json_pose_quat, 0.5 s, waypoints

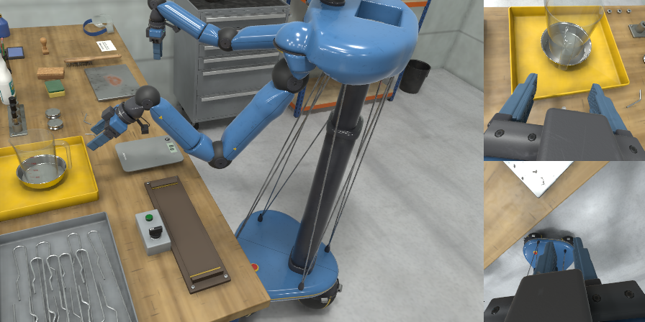R 724 -128 1076, -3 4 -100, 27 -96 -5, 26. L 605 498 1072, 66 35 -66, 46 -89 -1, 75. Camera -113 1382 1879, 20 -76 -62, -94 -34 11
{"right": {"position": [0.724, -0.128, 1.076], "rotation": [0.022, -0.990, -0.138, 0.010], "gripper": 0.026}, "left": {"position": [0.605, 0.498, 1.072], "rotation": [0.102, -0.885, -0.216, -0.399], "gripper": 0.075}}

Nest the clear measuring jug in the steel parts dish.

{"done": true}
